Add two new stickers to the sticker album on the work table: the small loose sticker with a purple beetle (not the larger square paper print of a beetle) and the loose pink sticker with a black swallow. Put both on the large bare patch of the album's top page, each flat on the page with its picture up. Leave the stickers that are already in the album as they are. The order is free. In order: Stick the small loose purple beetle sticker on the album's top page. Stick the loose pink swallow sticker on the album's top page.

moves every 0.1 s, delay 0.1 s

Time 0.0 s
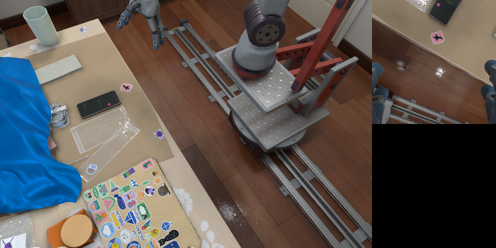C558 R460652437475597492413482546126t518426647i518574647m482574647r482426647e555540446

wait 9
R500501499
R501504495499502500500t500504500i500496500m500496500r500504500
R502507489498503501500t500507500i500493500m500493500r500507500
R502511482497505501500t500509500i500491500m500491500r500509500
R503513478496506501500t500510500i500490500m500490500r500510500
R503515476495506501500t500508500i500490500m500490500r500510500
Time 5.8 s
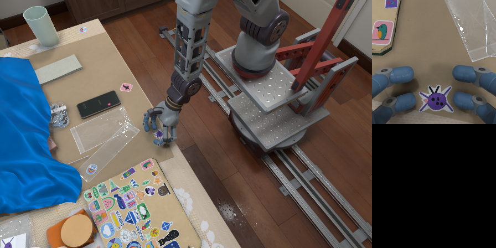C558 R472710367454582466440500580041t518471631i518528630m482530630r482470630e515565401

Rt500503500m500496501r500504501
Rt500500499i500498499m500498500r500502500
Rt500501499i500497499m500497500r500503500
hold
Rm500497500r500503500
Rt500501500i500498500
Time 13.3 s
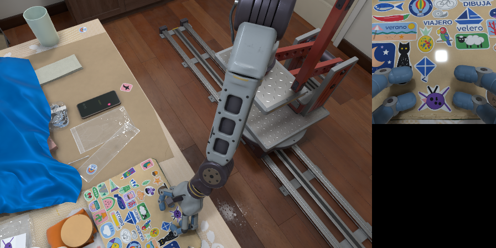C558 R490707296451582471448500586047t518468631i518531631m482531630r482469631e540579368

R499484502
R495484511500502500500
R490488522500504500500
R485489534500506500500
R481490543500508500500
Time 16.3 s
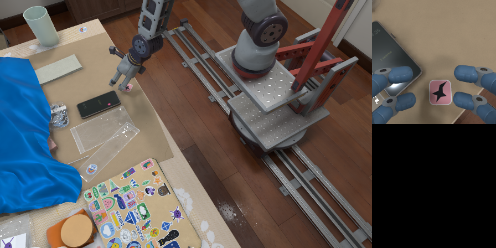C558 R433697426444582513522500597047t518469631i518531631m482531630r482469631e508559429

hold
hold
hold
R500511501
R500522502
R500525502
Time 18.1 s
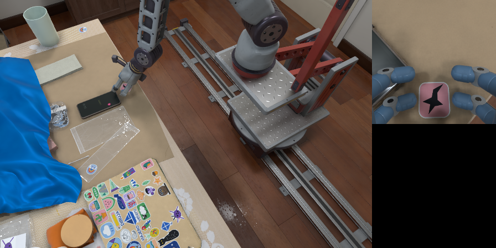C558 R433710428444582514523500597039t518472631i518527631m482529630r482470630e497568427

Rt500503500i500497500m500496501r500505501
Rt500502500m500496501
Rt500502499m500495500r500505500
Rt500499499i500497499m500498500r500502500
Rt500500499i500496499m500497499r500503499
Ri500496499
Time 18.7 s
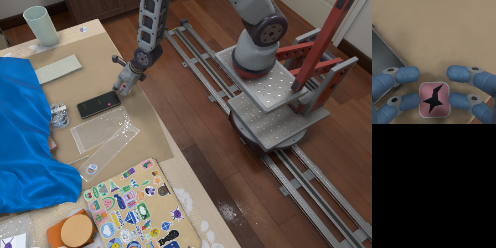C558 R433710428444582513523500597030t518476630i518521630m482525630r482475630e497568427

Rt500501500m500497500r500503500
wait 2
R501501500
R501497500
R500493500
R500489500
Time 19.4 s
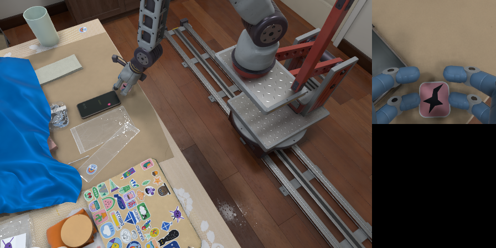C558 R433709428444582514523500597026t518477630i518518629m482525630r482475630e497568427

R500486500r500503499
R500483500
R500485500
hold
Ri500504501m500497500r500503500
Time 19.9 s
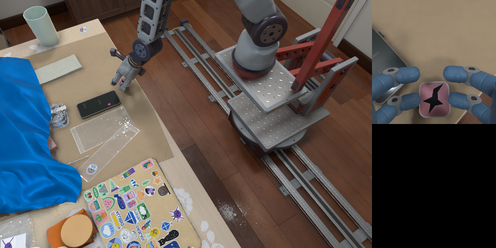C558 R433702428444582514523500597026t518477630i518518629m482525630r482475631e503563429

R500500500m500496500r500504500
Rt500500501m500496500
R502498494499498499500
R505495484499494498500m500495499r500505499
R510492471500489497500
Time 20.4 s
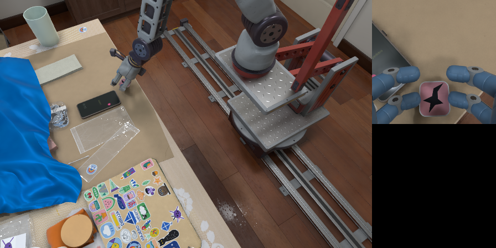C558 R434701426445583512521500598029t518477631i518522630m482525632r482475632e504562429

R514491460500485496500m500494498r500506498
R517492454500483495500
R518493452500482495500r500507497
R518495451500481495500m500493497
R518495452500481496500
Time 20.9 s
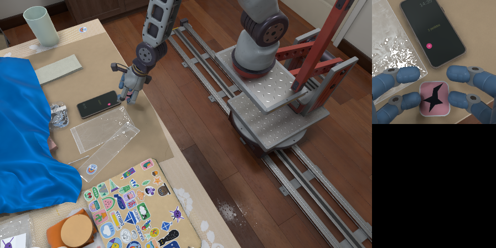C558 R442697403450587497492499600030t518477631i518522630m482525632r482475632e512558423

R518496453500481496500m500492497r500508497
R518496454500481497500m500492496r500508496
R518497455500481497500m500491496r500509496
R518497455500481498500
R518498455500481498500r500509496
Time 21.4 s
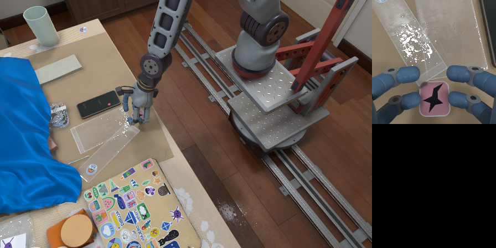C558 R453696378459590482457499590030t518477631i518522630m482525632r482475632e518557416

R518498456500481498500m500490495r500510495
R518498458500481499500
R518497458500481500500m500489495
R518498458499481500500m500489495r500511495
R518498459499481500500m500488494
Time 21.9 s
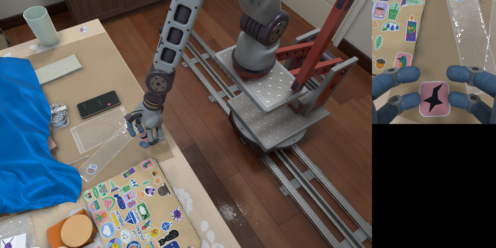C558 R464695354470590470428499570030t518477631i518522630m482525631r482475631e521558408

R519499459498481500500r500512494
R519499460498481500500
R518499461498481500500m500487494r500513494
R519500462498481500500
R519501462498482500500r500513493
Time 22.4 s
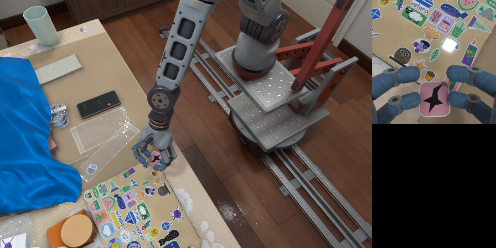C558 R475695333482590460408500540030t518477631i518522630m482525631r482475631e523561400

R519500463498482501500m500486493r500514493
R519501464498481501500
R520502464497481500500r500515493
R519502464497481499500m500485493
R519502465497481500500m500485492
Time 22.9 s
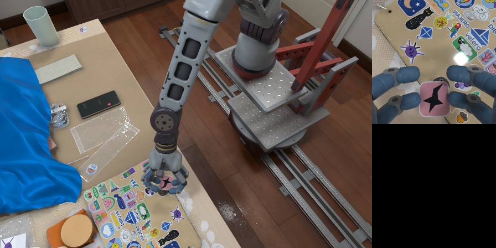C558 R487697313497588453400500506030t518477631i518522630m482525631r482475631e524566391

R519503466496481500500m500484492r500516492
R520503466496482499500
R519504466496482499500r500517492
R519505467496481499500m500483492
R517506469496482499500m500483491
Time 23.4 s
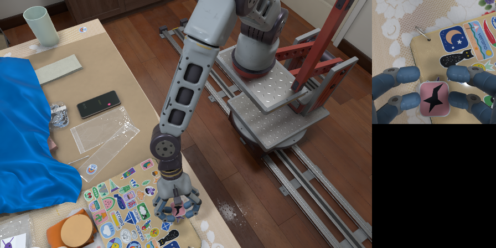C558 R498698294515585449404500471030t518477631i518522630m482525631r482475631e524574381

R516507473497484498500r500518491
R513507478497487499500m500482491
R509506485498491499500
R505503491498495499500m500481490r500519490
R502501496499498500500
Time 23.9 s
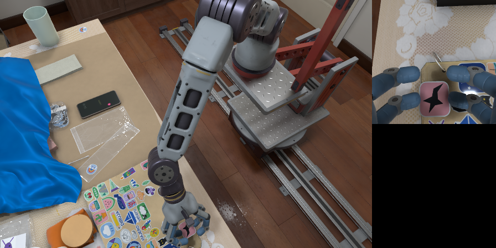C558 R506702282529582451414500449030t518477631i518522630m482525631r482475631e523584372

Rr500520490
hold
Rm500480490
R500504500m500480489r500521489
R500510499
R500513498m500479489
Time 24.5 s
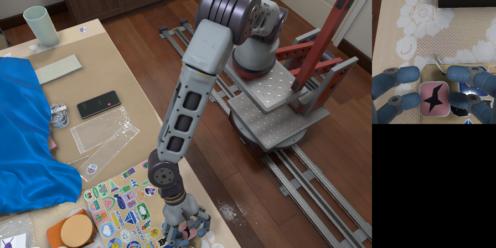C558 R506703282529582451414500448030t518477631i518522630m482525631r482475631e523585372

R500511498r500522489
R500509499m500478488
R500508500r500522488
R500505500r500523488
R500502500
